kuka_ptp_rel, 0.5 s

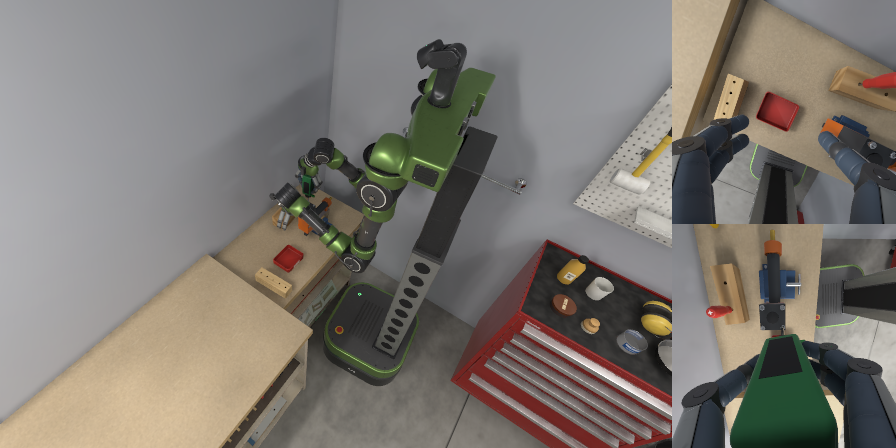R joints -37 12 123 -23 -102 -153, 453 9 1119, -3 0 -100, -100 3 3, 36, tips 0 -26 144, 12 26 146, -12 27 146. L joints -3 -2 120 35 -95 113, 482 144 1024, 17 4 -98, 23 -97 0, 76, tips 0 47 146, 12 -46 147, -12 -46 147. Torso joints 750. Base. Camera -116 1002 2218, 25 -60 -76, -88 -47 8

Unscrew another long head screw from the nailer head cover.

R: PTP_REL {A1 0.11, A2 -1.04, A3 -1.04, A4 0.25, A5 1.87, A6 0.76}
R: GRIP(21.0)
L: PTP_REL {A1 0.02, A2 0.24, A3 -0.32, A4 0.01, A5 -0.01, A6 -0.01}
L: GRIP(76.1)
